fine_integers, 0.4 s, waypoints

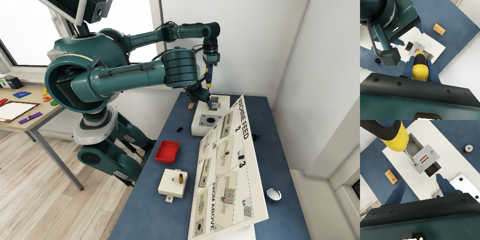R 483 22 102, 37 34 -86, 67 -74 0, 80. L 519 64 227, 0 1 -100, 4 100 1, 29. Base. Camera 316 -705 577, 4 79 -62, 99 -10 -7
48262,2173,10200,-26678,-10343,-7209,7980,51914,6390,22692,-563,-31392,-80,2896,0,0,0

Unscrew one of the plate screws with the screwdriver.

48296,2163,10200,-26679,-10341,-7207,7980,52034,6464,22715,-9247,-30032,-83,0,0,1,2
